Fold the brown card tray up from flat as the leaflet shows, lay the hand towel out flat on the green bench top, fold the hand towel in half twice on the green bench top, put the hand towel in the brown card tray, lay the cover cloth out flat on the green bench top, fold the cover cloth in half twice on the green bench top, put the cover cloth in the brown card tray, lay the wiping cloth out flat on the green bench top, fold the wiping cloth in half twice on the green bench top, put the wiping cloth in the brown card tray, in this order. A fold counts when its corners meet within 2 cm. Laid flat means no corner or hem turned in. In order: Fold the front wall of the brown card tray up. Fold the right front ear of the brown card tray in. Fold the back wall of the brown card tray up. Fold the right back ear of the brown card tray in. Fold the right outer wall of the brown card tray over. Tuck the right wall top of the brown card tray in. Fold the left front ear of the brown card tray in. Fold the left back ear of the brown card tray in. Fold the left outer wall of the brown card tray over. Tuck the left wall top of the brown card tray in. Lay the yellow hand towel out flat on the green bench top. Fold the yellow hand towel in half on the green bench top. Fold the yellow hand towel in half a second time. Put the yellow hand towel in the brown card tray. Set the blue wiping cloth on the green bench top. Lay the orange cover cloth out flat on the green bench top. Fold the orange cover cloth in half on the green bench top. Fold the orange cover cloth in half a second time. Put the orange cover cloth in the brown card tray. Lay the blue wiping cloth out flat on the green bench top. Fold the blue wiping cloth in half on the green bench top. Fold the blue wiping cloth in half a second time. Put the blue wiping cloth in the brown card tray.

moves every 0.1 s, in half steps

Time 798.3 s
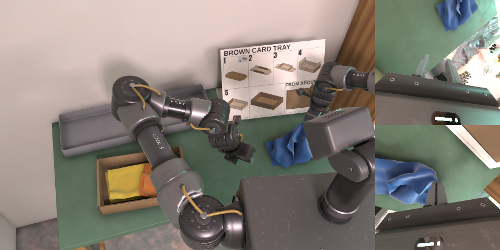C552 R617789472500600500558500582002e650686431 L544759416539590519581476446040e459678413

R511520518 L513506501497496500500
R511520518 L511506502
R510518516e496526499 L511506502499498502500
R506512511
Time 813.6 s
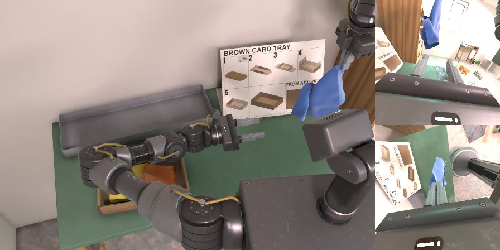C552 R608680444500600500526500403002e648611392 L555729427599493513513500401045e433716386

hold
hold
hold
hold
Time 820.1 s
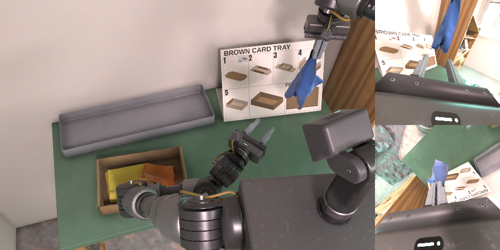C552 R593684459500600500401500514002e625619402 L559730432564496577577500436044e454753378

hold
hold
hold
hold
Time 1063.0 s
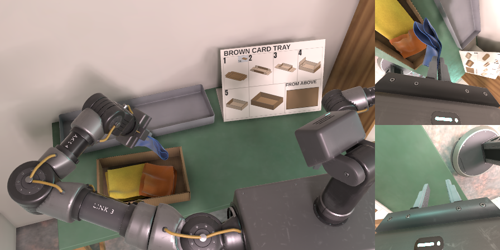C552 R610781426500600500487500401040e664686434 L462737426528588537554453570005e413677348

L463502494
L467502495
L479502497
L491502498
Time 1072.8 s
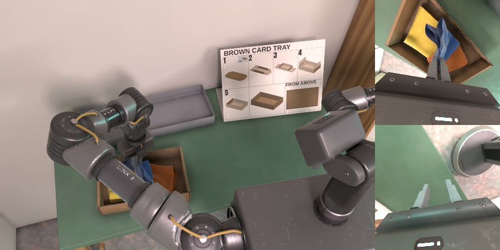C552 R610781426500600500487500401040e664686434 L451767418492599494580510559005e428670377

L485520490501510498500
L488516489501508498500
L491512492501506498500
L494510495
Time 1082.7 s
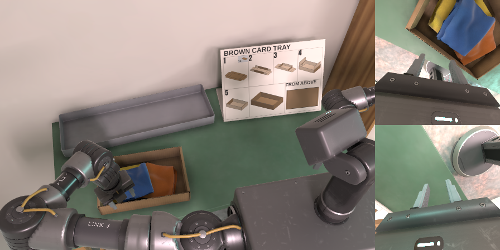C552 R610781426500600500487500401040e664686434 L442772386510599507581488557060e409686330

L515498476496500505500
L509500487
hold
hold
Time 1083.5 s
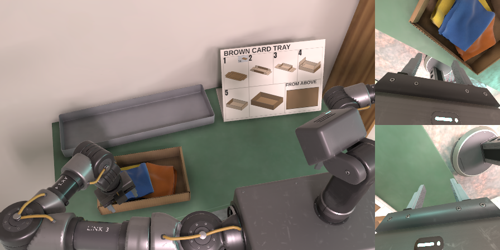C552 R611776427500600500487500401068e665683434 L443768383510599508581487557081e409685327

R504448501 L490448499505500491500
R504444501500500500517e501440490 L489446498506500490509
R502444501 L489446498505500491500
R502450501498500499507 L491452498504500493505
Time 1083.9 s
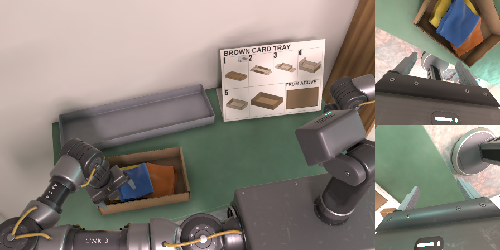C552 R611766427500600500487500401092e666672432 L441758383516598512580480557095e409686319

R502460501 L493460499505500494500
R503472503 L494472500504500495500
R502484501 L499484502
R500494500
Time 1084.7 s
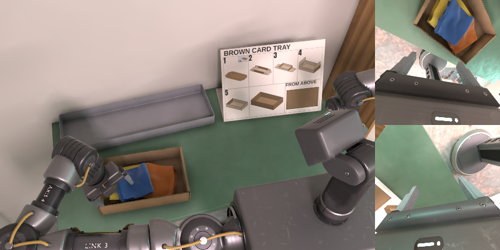C552 R611760427500600500487500401099e667668431 L440752383519597514579476556100e409686316

hold
hold
hold
hold
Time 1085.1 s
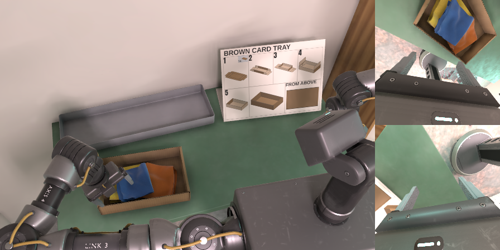C552 R611760427500600500487500401099e667668431 L440752383519597514579476556100e409686316

done
